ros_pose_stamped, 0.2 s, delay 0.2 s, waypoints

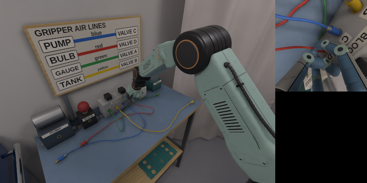R 590 -231 52, 43 -9 -90, 88 -20 44, 24, tips 0 28 100, 8 -13 141, -9 -13 141. Base. Camera 142 269 564, 51 -66 -55, -80 -60 -3
pose: {position: {x: 0.5895, y: -0.2308, z: 0.0520}, orientation: {x: 0.761, y: 0.609, z: 0.142, w: 0.173}}
gripper: {position: 0.0236}
thumb: {thumb_x: 0.0000, thumb_y: 0.0283, thumb_z: 0.1003}
index: {index_x: 0.0084, index_y: -0.0127, index_z: 0.1405}
middle: {middle_x: -0.0091, middle_y: -0.0131, middle_z: 0.1413}
base: {forward: 0.0000, left: 0.0000, turn_left: 0.000}

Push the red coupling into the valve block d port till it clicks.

pose: {position: {x: 0.6000, y: -0.2332, z: 0.0509}, orientation: {x: 0.760, y: 0.608, z: 0.145, w: 0.179}}
gripper: {position: 0.0095}
thumb: {thumb_x: 0.0000, thumb_y: 0.0283, thumb_z: 0.1008}
index: {index_x: -0.0043, index_y: -0.0006, index_z: 0.1391}
middle: {middle_x: 0.0049, middle_y: -0.0011, middle_z: 0.1393}
base: {forward: 0.0002, left: 0.0005, turn_left: 0.000}
